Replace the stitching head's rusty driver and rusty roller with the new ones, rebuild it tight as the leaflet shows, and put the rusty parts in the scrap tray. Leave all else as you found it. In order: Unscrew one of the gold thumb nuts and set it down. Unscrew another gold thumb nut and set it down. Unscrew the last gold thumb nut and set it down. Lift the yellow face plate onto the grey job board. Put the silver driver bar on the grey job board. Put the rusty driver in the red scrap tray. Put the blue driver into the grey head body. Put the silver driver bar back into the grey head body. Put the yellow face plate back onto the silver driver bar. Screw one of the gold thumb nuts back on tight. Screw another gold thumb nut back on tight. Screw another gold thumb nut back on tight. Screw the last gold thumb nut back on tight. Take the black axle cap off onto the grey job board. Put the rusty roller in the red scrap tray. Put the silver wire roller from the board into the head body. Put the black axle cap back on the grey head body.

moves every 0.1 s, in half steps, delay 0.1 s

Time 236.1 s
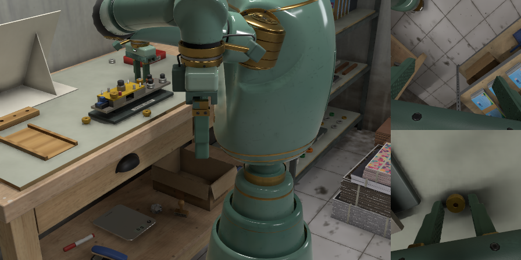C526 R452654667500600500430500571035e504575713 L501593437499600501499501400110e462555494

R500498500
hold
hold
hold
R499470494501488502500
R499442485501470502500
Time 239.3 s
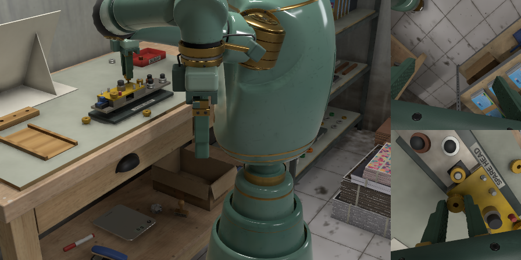C526 R446636627500600500546500411024e475556688 L501593436499600501499501400110e462555494

hold
hold
R501502502
hold
R501502502500506500500
R501502502500544500500
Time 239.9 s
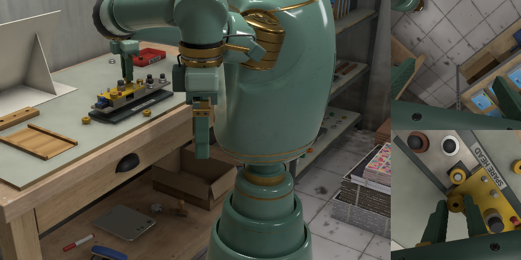C526 R446637627500600500545500411024e475557688 L501593436499600501499501400110e462555494

R501502502500582500500
R501502502498602501500
R501502502498606501500
R501502502500606500500
R501502502500606500500
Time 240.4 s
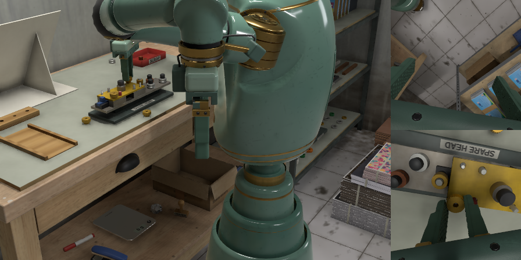C526 R446637627500600501460501408024e475561689 L501593436499600501499501400110e462555494

R501502502498606501500
R501502502498606501500
R500502500498606501500
R500502500498606501500
R500502500498606501500e502510504
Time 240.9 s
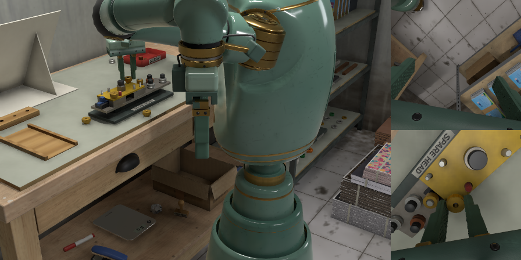C526 R446637627500600500402500483024e475565691 L501593437499600501499501400110e462555494

R500502500498606501500
R500502500500606500500
R500502500500606500500
R500502500500606500500
R500502500500604500500
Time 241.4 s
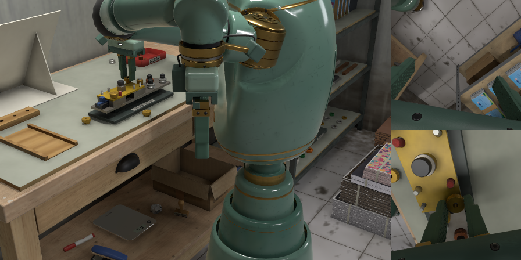C526 R446637627500600500431500572024e475569692 L501593437499600501499501400110e462555494

R501502502500604500500
R499502503500604500500
R499502503500606500500
R499502503500606500500
R499502503500606500500
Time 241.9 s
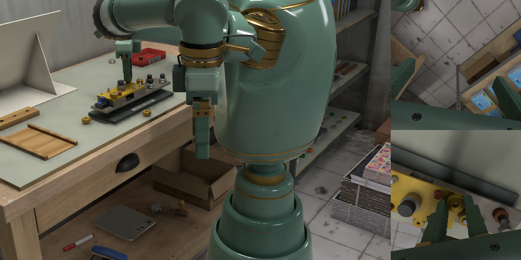C526 R446637626500600500521500598024e476574692 L502593436499600501499501400110e462555494

R499502503500604500500
R499502503500604500500
R499502503500606500500
R500502504500606500500
R500502504500606500500
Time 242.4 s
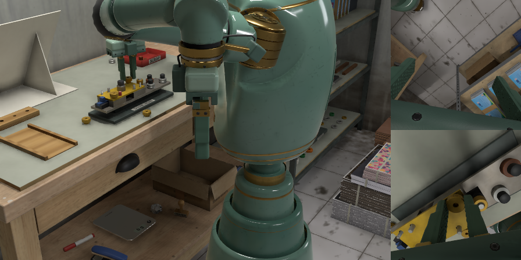C526 R446637626500600500593500537024e476581693 L501593436499600501499501400110e462555494

R500502504500606500500
R500502504500604500500
R500502504500606500500e500518500
R502502504500598500500
R502502504502562499500
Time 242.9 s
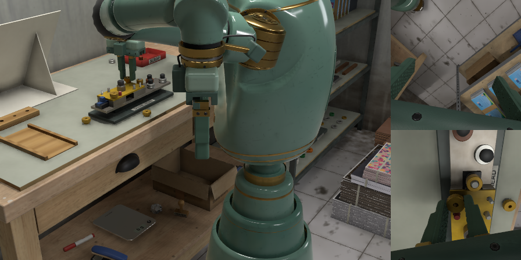C526 R446637626500600500584500445024e476586692 L501593436499600501499501400110e462555494

hold
R502502504500504500500
hold
hold
R502502504502500499515
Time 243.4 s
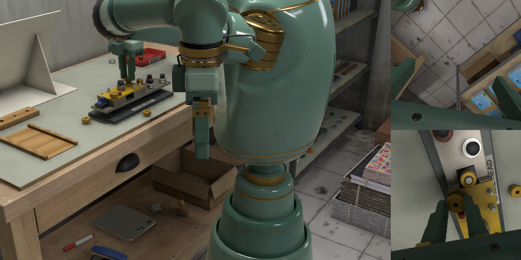C526 R446637626500600500577500437024e476587692 L501593436499600501499501400110e462555494

R502502504502500499509
R501500502500492500500
R501496502500454500500
R502496499500412500500
R500498500500392500500
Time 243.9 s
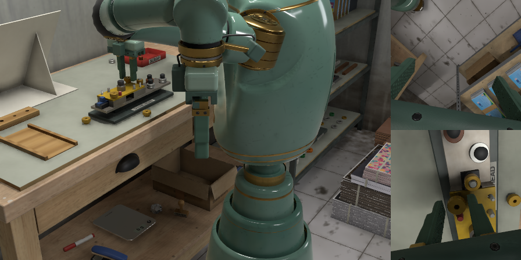C526 R446637627500600500594500466033e476585693 L501593437499600501499501400110e462555494

R500498500500390500500
R500498500500390500500
R502498499500388500500
R502498499500390500500
R500498500500390500500
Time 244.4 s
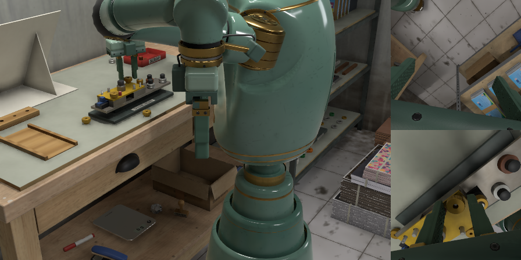C526 R446637627500600500577499563033e475578693 L501593437499600501499501400110e462555494

R500500500498388501500
R500500500498388501500
R503498501500390500500
R503498501501390502500e497474495
R500498500501388502500
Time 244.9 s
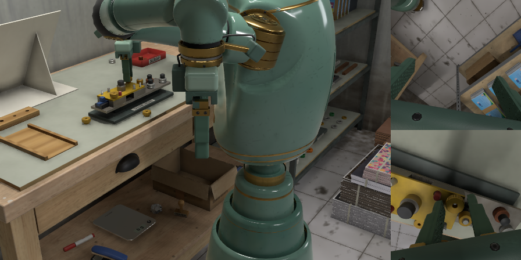C526 R446637627500600500484500599033e475572692 L501593437499600501499501400110e462555494

R500498500500388500500
R500498500500390500500
R500500500500390500500
R502500499500390500500
R502500499500390500500
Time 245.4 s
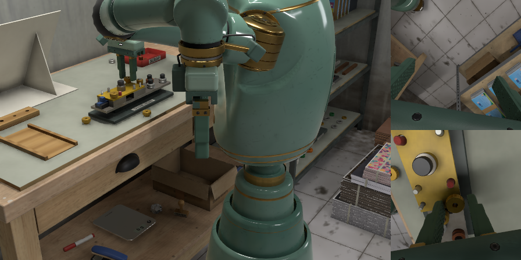C526 R446637627500600500407500536033e475567692 L501593437499600501499501400110e462555494

R502498499500390500500
R500498500500388500500
R501500502500390500500e502476495
R501498502500390500500
R500498500500388500500
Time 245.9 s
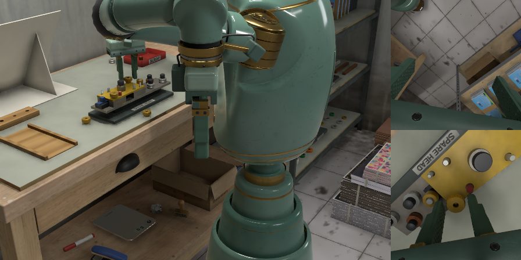C526 R446637627500600500422500438033e475562690 L501593436499600501499501400110e462555494

R502502499500388500500
R500500500501390502500
R500498500501390502500
R502498499502390499500
R502498499502396499480
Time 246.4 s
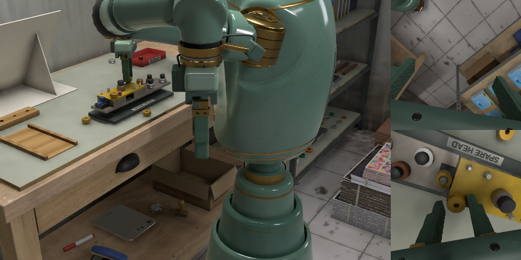C526 R446637627500600500514500401033e475558689 L502593437499600501499501400110e462555494

R500500500500436500500
R500498500500478500500
hold
R500498500500508500500
R500498500500546500500
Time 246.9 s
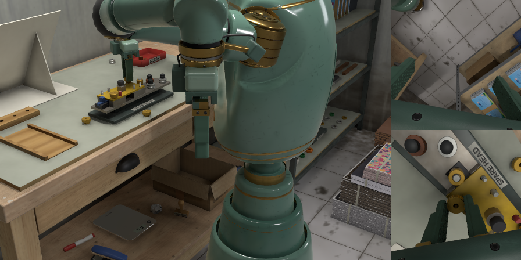C526 R446637627500600500540500408023e475557688 L501593437499600501499501400110e462555494

R500498500500588500500
R500498500498608501500
R501498502498610501500
R501498502500610500500
R501498502500612500500
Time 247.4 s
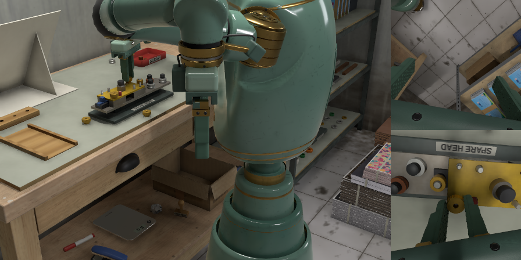C526 R446637627500600500450500413023e475561690 L501593436499600501499501400110e462555494

R501498502500612500500
R501498502500610500500
R501498502500612500500
R501498502500612500500e499512503
R501498502500612500500
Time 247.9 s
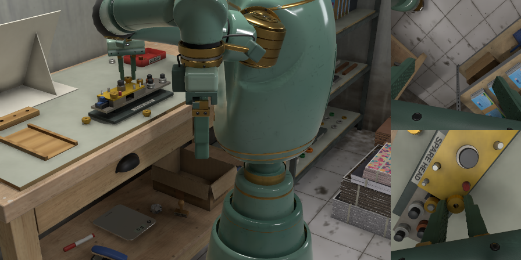C526 R446637626500600500400500500023e475566691 L501593436499600501499501400110e462555494

R501498502500612500500
R501498502500612500500
R501498502500610500500
R502498504500610500500
R502498504500610500500
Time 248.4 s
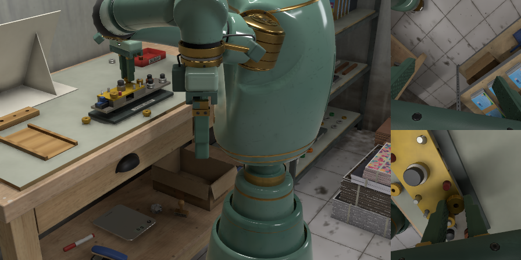C526 R446637626500600500449500586023e475571692 L501593436499600501499501400110e462555494

R502498504500612500500
R501498502500610500500
R501498502500612500500
R501498502500612500500
R501498502500612500500e500514500
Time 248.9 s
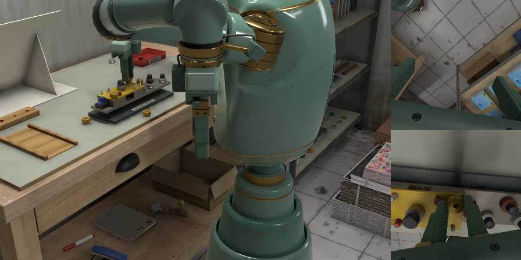C526 R446637626500600500549500587023e475577693 L501593436499600501499501400110e462555494

R501498502500610500500
R501498502500610500500
R501498502500612500500
R501498502500612500500
R501498502498610501500
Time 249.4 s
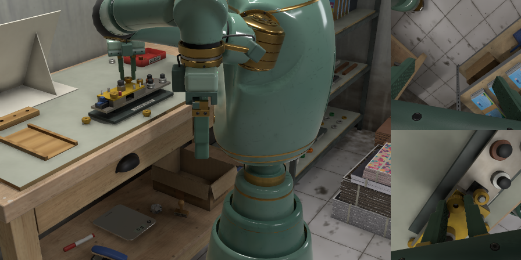C526 R446637627500600501600500502023e476582693 L501593436499600501499501400110e462555494

R501498502498610501500
R501498502500602500500
R501498502500566500500
hold
hold
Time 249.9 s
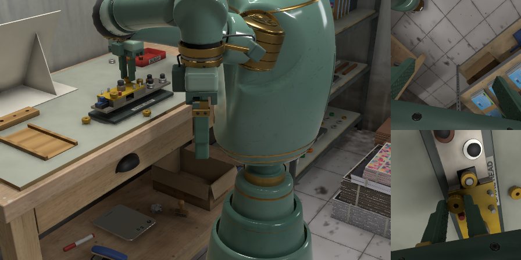C526 R446637626500600500577500437023e476587692 L501593436499600501499501400110e462555494

hold
R501498502500500500515
R501498502500500500510
hold
hold
R502500499500474500500
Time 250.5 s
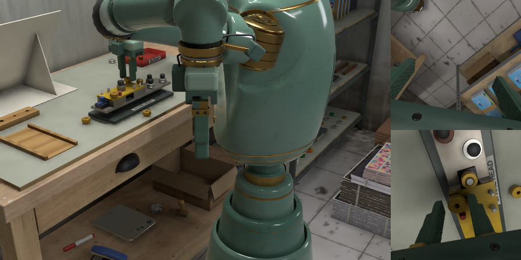C526 R446637627500600500577500436033e476587693 L501593437499600501499501400110e462555494

R502500499500430500500
R500498500500398500500
R500498500500390500500
R500498500501390502500
R500500500501390502500e499470498
